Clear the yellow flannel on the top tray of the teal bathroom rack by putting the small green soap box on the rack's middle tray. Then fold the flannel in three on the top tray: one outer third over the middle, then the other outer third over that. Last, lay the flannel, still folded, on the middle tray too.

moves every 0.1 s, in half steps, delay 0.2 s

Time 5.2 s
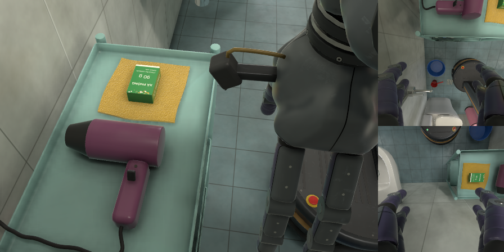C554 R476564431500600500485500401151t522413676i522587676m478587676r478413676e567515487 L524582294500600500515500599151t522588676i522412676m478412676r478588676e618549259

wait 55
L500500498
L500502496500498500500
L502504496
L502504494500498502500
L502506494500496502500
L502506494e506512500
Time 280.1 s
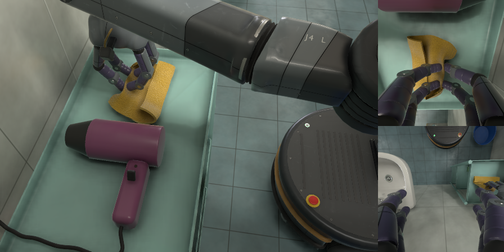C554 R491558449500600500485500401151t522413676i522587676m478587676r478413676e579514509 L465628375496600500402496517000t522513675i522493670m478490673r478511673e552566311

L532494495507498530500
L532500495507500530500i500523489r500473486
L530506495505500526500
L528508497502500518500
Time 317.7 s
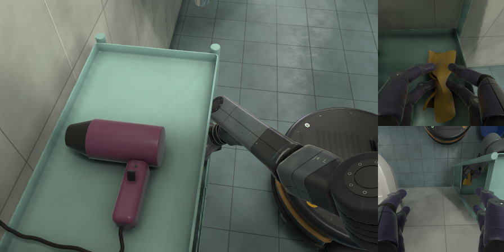C554 R491603449500600500485500401151t522413676i522587676m478587676r478413676e579558509 L483718385430569517523500597026t522524674i522479673m478479674r478521674e560607295

Lt500495500i500506500r500495500
Lt500494499i500506499m500507499r500493499
Lm500506499
Lt500496499m500505498r500496498
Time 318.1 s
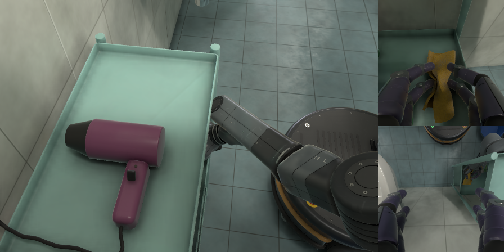C554 R491603449500600500485500401151t522413676i522587676m478587676r478413676e579558509 L483717385430569517524500597024t522520676i522477676m478477677r478524677e560607295

Lt500494498i500507497m500508497r500493497
Lt500491497i500511496m500511496r500489496
hold
Lm500509497r500491497
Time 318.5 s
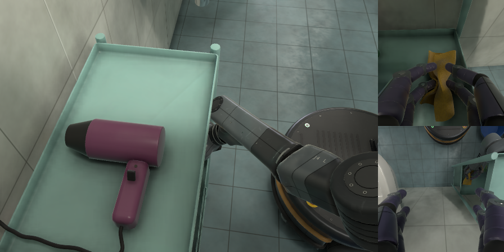C554 R491603449500600500485500401151t522413676i522587676m478587676r478413676e579558509 L483718385430570517524500597015t522517675i522482675m478482675r478519675e560607295

Lt500507503i500493504m500497502r500501502
hold
Lm500496502r500501502
Li500497501
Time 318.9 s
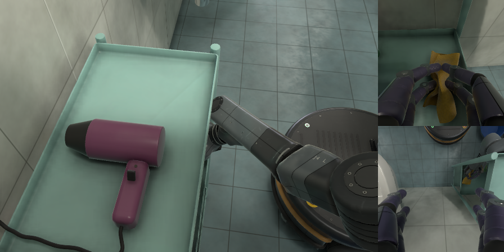C554 R491603449500600500485500401151t522413676i522587676m478587676r478413676e579558509 L483718385430569517524500597002t522511673i522490673m478485675r478517675e560607295

hold
hold
Lt500497500i500504500m500504500r500496500
Lt500495500i500506500m500506500r500494500
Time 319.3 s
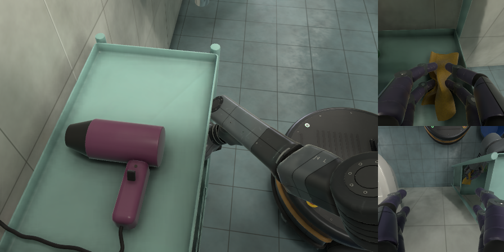C554 R491603449500600500485500401151t522413676i522587676m478587676r478413676e579558509 L483717385430569517524500597015t522517676i522483676m478481676r478518676e560607295

Lt500495500
Lt500495500i500506500m500507499r500493499
Lt500495500i500506500m500508499r500492499
Lt500495500i500506500m500509499r500491499
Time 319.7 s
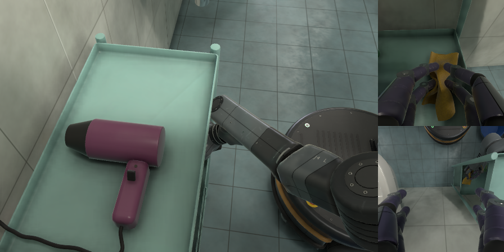C554 R491603449500600500485500401151t522413676i522587676m478587676r478413676e579558509 L483717385430569517524500597006t522513676i522487676m478483677r478516677e560607295

Lt500495500i500506499m500503498r500496498
Lt500495500i500507499m500503498r500497498
Lt500494500
L506488498t500497499i500504498m500507498r500493498
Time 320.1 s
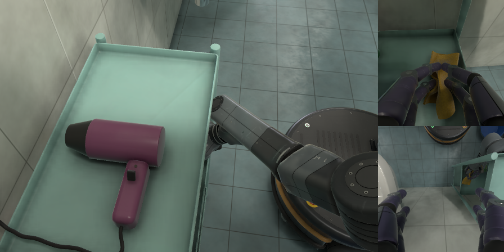C554 R491603449500600500485500401151t522413676i522587676m478587676r478413676e579558509 L483717385430570517524500597000t522509676i522492677m478484678r478515678e560607295

L514470498500500502500t500493496i500510495m500512496r500488496
L518456498t500490495i500515493m500517494r500482494
L522452498t500489495i500517492m500518493r500481493
L522450498r500482493e514474478
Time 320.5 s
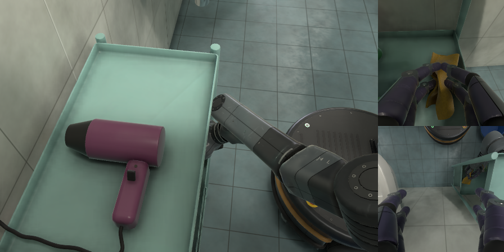C554 R491603449500600500485500401151t522413676i522587676m478587676r478413676e579558509 L484714385430569517524500597000t522507677i522492677m478484677r478515677e561606293

L522450498500500502500e514474480
L520456498
L518462498
L510476498
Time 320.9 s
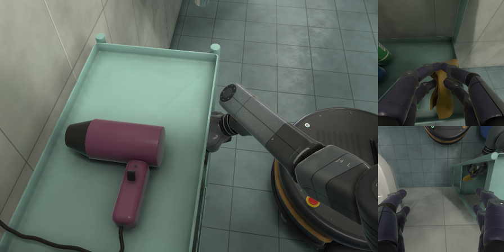C554 R491603449500600500485500401151t522413676i522587676m478587676r478413676e579558509 L489704384429568517524500597000t522507676i522493677m478485677r478514677e565600288

hold
hold
hold
hold
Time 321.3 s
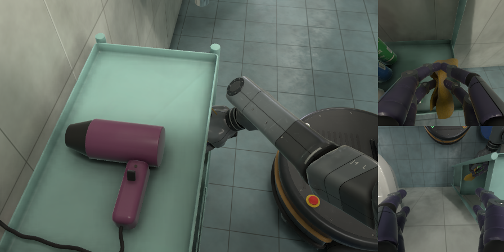C554 R491603449500600500485500401151t522413676i522587676m478587676r478413676e579558509 L492698383429568517524501597000t522507676i522493677m478485677r478514677e567598285

hold
hold
hold
hold
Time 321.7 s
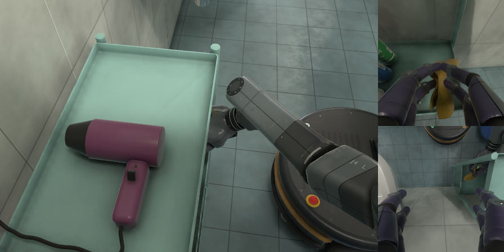C554 R491603449500600500485500401151t522413676i522587676m478587676r478413676e579558509 L492698384429568517524501597000t522507676i522493677m478485677r478514677e567598285

hold
hold
hold
hold
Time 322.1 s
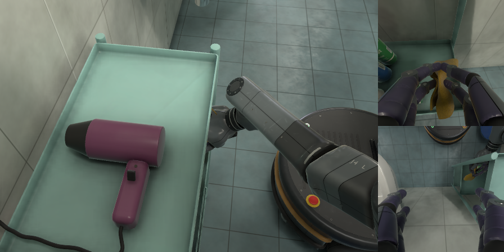C554 R491603449500600500485500401151t522413676i522587676m478587676r478413676e579558509 L492698384429568517524501597000t522507676i522493677m478485677r478514677e567598285

hold
hold
hold
hold
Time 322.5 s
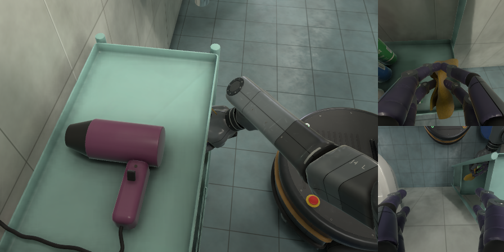C554 R491603449500600500485500401151t522413676i522587676m478587676r478413676e579558509 L492698384429568517524501597000t522507676i522493677m478485677r478514677e567598285

hold
hold
hold
hold
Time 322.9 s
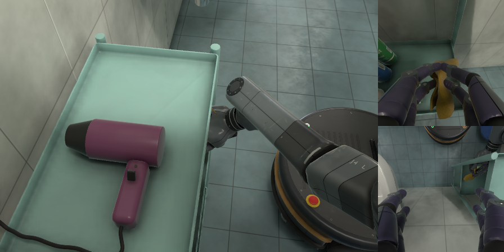C554 R491603449500600500485500401151t522413676i522587676m478587676r478413676e579558509 L492698384429568517524501597000t522507676i522493677m478485677r478514677e567598285

hold
hold
hold
hold
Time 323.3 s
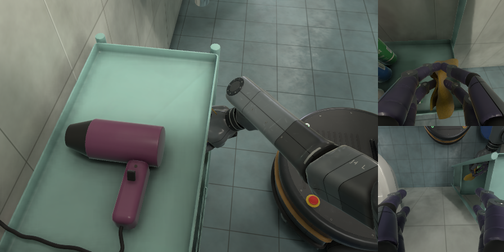C554 R491603449500600500485500401151t522413676i522587676m478587676r478413676e579558509 L492698384429568517524501597000t522507676i522493677m478485677r478514677e567598285

hold
hold
hold
hold
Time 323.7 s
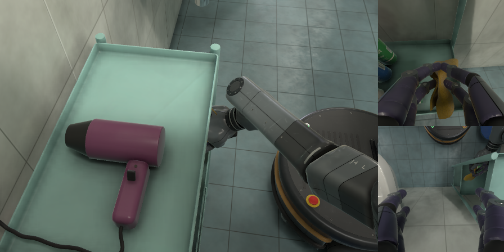C554 R491603449500600500485500401151t522413676i522587676m478587676r478413676e579558509 L492698384429568517524501597000t522507676i522493677m478485677r478514677e567598285

hold
hold
hold
hold
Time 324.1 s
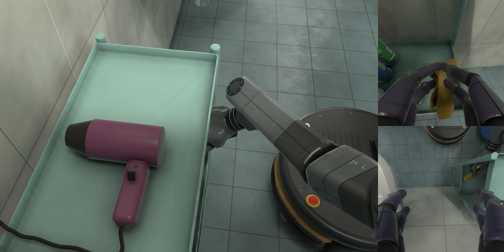C554 R491603449500600500485500401151t522413676i522587676m478587676r478413676e579558509 L492698384429568517524501597000t522507676i522493677m478485677r478514677e567598285

hold
hold
hold
hold
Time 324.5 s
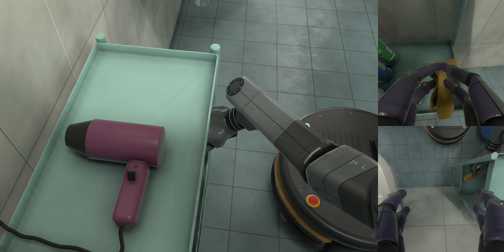C554 R491603449500600500485500401151t522413676i522587676m478587676r478413676e579558509 L492698384429568517524501597000t522507676i522493677m478485677r478514677e567598285

hold
hold
hold
hold
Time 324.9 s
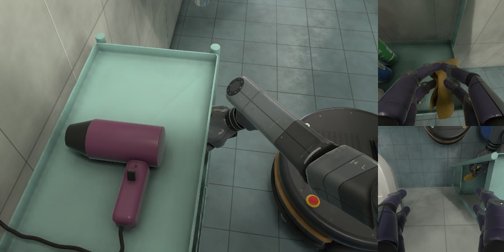C554 R491603449500600500485500401151t522413676i522587676m478587676r478413676e579558509 L492698384429568517524501597000t522507676i522493677m478485677r478514677e567598285

hold
hold
hold
hold
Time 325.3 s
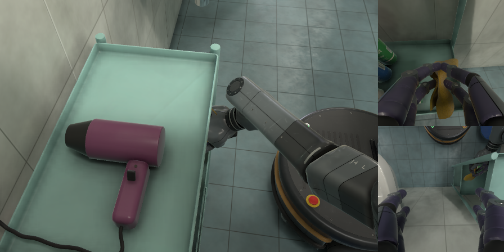C554 R491603449500600500485500401151t522413676i522587676m478587676r478413676e579558509 L492698384429568517524501597000t522507676i522493677m478485677r478514677e567598285

hold
hold
hold
hold
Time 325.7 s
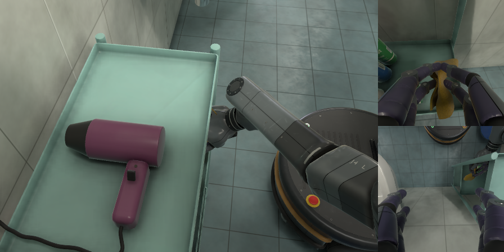C554 R491603449500600500485500401151t522413676i522587676m478587676r478413676e579558509 L492698384429568517524501597000t522507676i522493677m478485677r478514677e567598285

hold
hold
hold
hold
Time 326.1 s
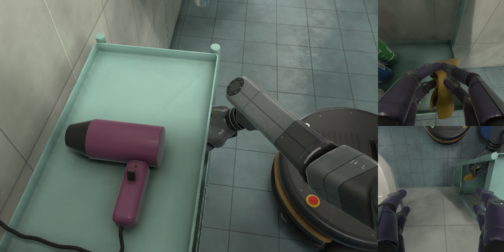C554 R491603449500600500485500401151t522413676i522587676m478587676r478413676e579558509 L492698384429568517524501597000t522507676i522493677m478485677r478514677e567598285

hold
hold
hold
L522496498500498498500
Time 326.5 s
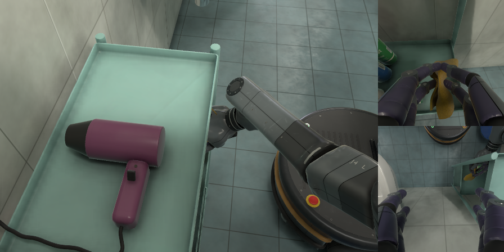C554 R491603449500600500485500401151t522413676i522587676m478587676r478413676e579558509 L492698384429568517524501597000t522507676i522493677m478485677r478514677e567598285

L544492493500496494500
L562490489498496490500
L574488486498494488500e522488478
L584486484498494486500e524486479
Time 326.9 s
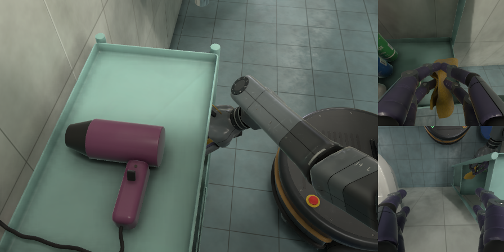C554 R491603449500600500485500401151t522413676i522587676m478587676r478413676e579558509 L496698383430570516522500597000t522507676i522493677m478485677r478514677e568598283

L588486484498492486500
L590484484498492486500
L588478484498492484500
L582464484496490482500
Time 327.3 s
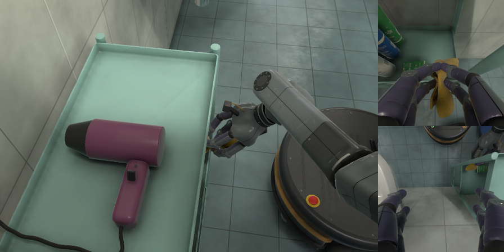C554 R491603449500600500485500401151t522413676i522587676m478587676r478413676e579558509 L514695379436576512518500598000t522507676i522493677m478485677r478513677e574596278

L572450484496488478500
L554432487497488476500
L536418489497488476500
Re500500500 L520410490498488478500e514468490
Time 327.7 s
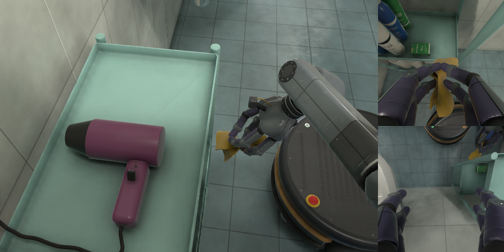C554 R491603449500600500485500401151t522413676i522587676m478587676r478413676e579558509 L532688375446584506511500599000t522507676i522493677m478485677r478513677e581594273

L508408494500490478500e508470496
L502416494500490480500e504476500
L500428496500492482500e498480502
L500442496498494486500
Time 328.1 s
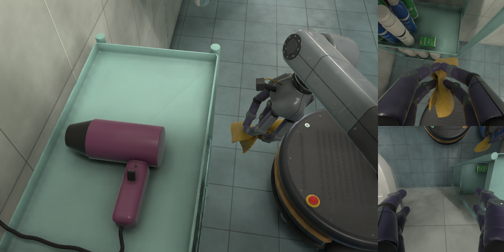C554 R491603449500600500485500401151t522413676i522587676m478587676r478413676e579558509 L538669373460592502503499600000t522507676i522493677m478485677r478513677e586588270

L498458498498494490500
L500478500
hold
hold
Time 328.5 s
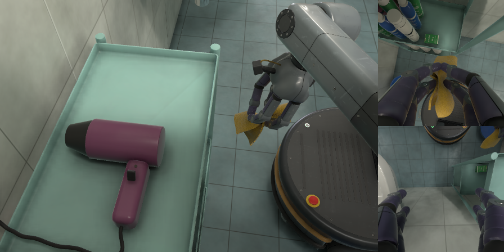C554 R491603449500600500485500401151t522413676i522587676m478587676r478413676e579558509 L539656372470595499499500600000t522507676i522493677m478485677r478513677e585584270

hold
hold
hold
hold
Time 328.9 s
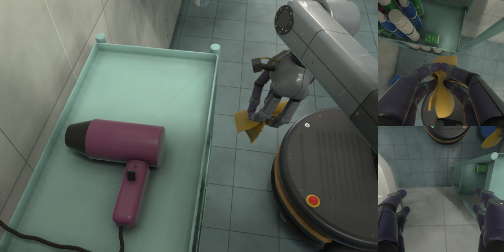C554 R491603449500600500485500401151t522413676i522587676m478587676r478413676e579558509 L539656372470596499498500600000t522507676i522493677m478485677r478513677e585584270

hold
L500498500
R500494500 L500492500
R500482500e500484500 L500482500e502482500
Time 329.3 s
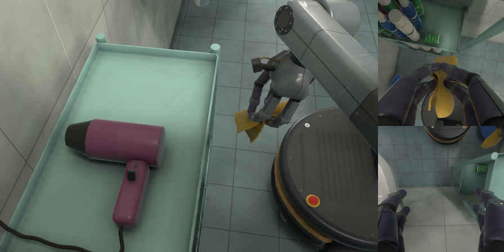C554 R491603449500600500485500401151t522413676i522587676m478587676r478413676e579558509 L539656372470596499498500600000t522507676i522493677m478485677r478513677e585584270

R502470500e500470502 L500472500e502468500
R502460500e500460502 L500462500e500460500
R500454502e500456500 L502454500e502456500
R500448502e500454498 L500446500e502454500
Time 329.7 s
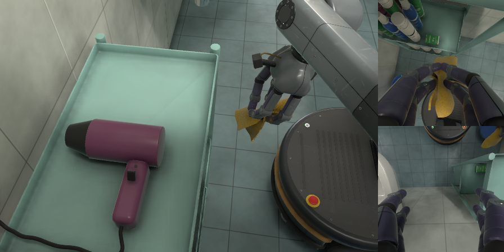C554 R491599449500600500485500401151t522413676i522587676m478587676r478413676e579555509 L539652372470595499498500600000t522507676i522493677m478485677r478513677e585581270

R500452500e500458498 L500452500e502458500
R500458500e500460498 L500458500e500462500
R500464500e500464500 L500464500e500464500
R500466500e500464500 L500464500e500464500
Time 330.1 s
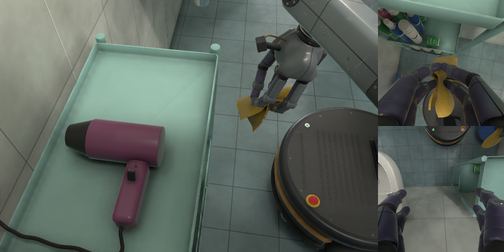C554 R491589449500600500485500401151t522413676i522587676m478587676r478413676e579545509 L539641372470595499498500600000t522507676i522493677m478485677r478513677e585571270

R500464500e500464500 L500464500e500464500
R500464500e500464500 L500464500e500464500
R500464500e500464502 L500466500e500464500
R500460500e500460500 L500460500e500460500
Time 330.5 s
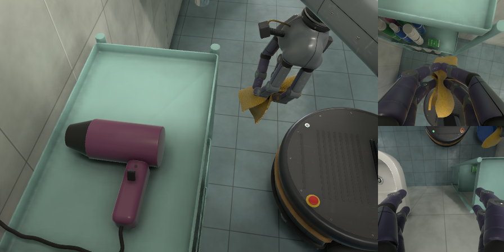C554 R491581449500600500485500401151t522413676i522587676m478587676r478413676e579537509 L539633372470596499498500600000t522507676i522493677m478485677r478513677e585563270

R500460500e500460500 L500460500e500460500
R502460500e500462500 L502460500e500460500
R502462500e500462500 L500462500e500462500
R500464500e500464500 L500464500e500464500
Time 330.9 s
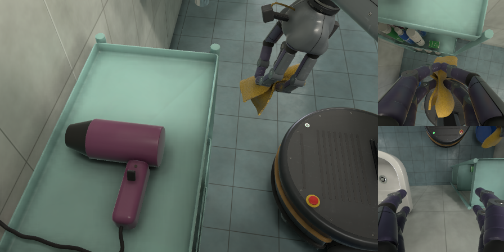C554 R491572449500600500485500401151t522413676i522587676m478587676r478413676e579529509 L539625372470595499498500600000t522507676i522493677m478485677r478513677e585555270

R500466500e500464500 L500464500e500464500
R500466500e500464500 L500464500e500464500
R500464500e500464502 L500466500e500464500
R500470500e500464504 L500472500e498462500
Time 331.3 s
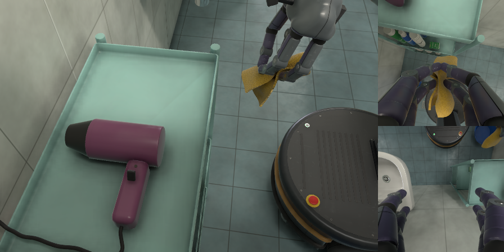C554 R491565449500600500485500401151t522413676i522587676m478587676r478413676e579521509 L539616372470596499498500600000t522507676i522493677m478485677r478513677e585547270

R500482500e500474504 L500482500e502472502
hold
hold
hold
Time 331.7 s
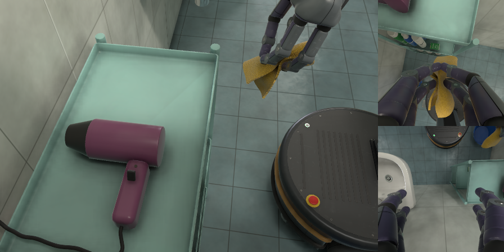C554 R491558449500600500485500401151t522413676i522587676m478587676r478413676e579513509 L539611372470595499498500600000t522507676i522493677m478485677r478513677e585539270

hold
hold
L480502502500502504500
L454504505500504510500
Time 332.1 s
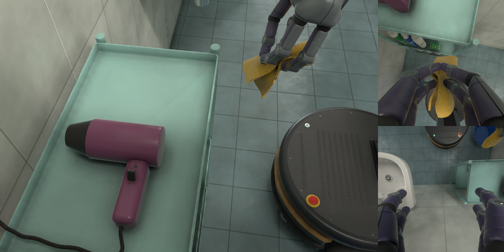C554 R491559449500600500485500401151t522413676i522587676m478587676r478413676e579514509 L539611372470596499498500600000t522507676i522493677m478485677r478513677e585539270

L434508505500504514500
L424508506502504516500
L422508506502506516500
L420508506500506518500
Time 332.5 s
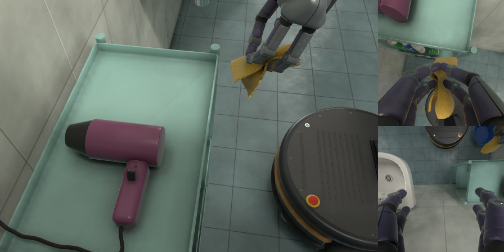C554 R491558449500600500485500401151t522413676i522587676m478587676r478413676e579513509 L530611373464593500500500600000t522507676i522493677m478485677r478513677e583539272

L418510506500506518500e482498510
L418510506502506518500e482498514
L420514506502506520500e482500514
L422520506500506518500
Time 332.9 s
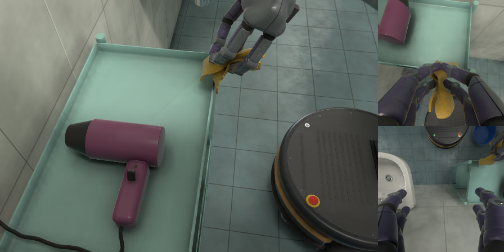C554 R491558449500600500485500401151t522413676i522587676m478587676r478413676e579513509 L512614374454589502505500600000t522507676i522493677m478485677r478513677e579540274

L424528506500506516500
L430540508502504516500
L440548507502502514500
L448550507500502510500
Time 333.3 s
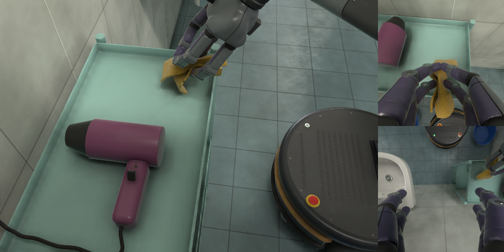C554 R491558449500600500485500401151t522413676i522587676m478587676r478413676e579514509 L494618376443582505509500600000t522507676i522493677m478485677r478513677e574541278

L462542505500502508500
L476532505502500506500
L488518502502500504500
hold
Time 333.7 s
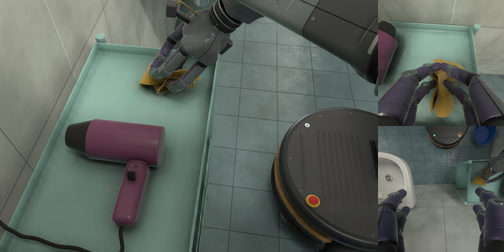C554 R491558449500600500485500401151t522413676i522587676m478587676r478413676e579514509 L482628377438578506510500600000t522507676i522493677m478485677r478513677e569544283

hold
hold
hold
hold
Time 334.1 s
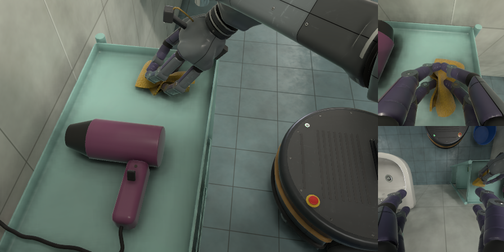C554 R491558449500600500485500401151t522413676i522587676m478587676r478413676e579514509 L481630378436577507510499600000t522507676i522493677m478485677r478513677e568545283

hold
hold
hold
hold
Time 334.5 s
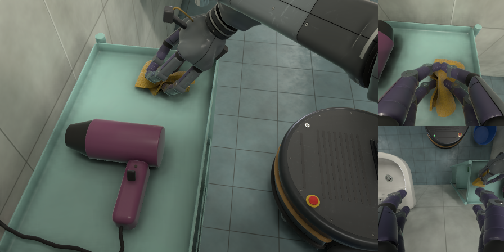C554 R491558449500600500485500401151t522413676i522587676m478587676r478413676e579514509 L481630378436577507510499600000t522507676i522493677m478485677r478513677e568545283

hold
hold
hold
hold
